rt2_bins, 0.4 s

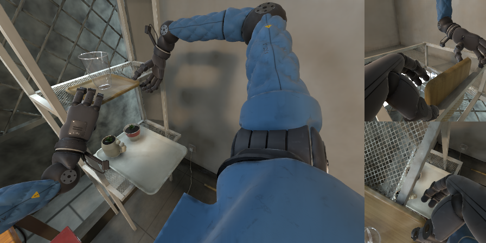R 551 -467 1148, 37 79 -49, 13 -57 -81, 53, tips 17 12 124, 27 82 125, 6 81 124, -16 82 121. L 546 -258 1147, 77 -63 -10, 23 42 -88, 52, tips 17 -13 124, 27 -81 125, 6 -82 125, -16 -82 121. Camera 98 -76 1395, 42 -66 -62, -85 -53 0

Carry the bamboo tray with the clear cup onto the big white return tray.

0 137 142 126 128 128 128 143 128 133 128 128 124 128 128 124 128 128 124 128 141 111 125 129 128 130 146 128 124 128 128 132 128 128 132 128 128 133 128
